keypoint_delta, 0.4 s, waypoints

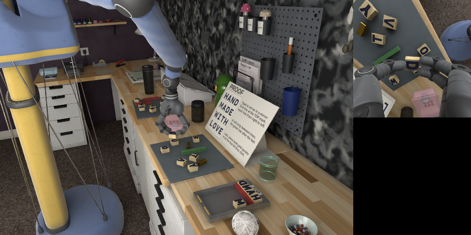R -39 614 1174, 0 100 0, -94 0 35, 28, tips 0 -25 159, 15 25 160, -15 25 160. Base. Camera 1460, -2 41 91, 100 4 0

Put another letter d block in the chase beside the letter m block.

R567504395489499512512500489t500508496i500493497m500493497 B500500500
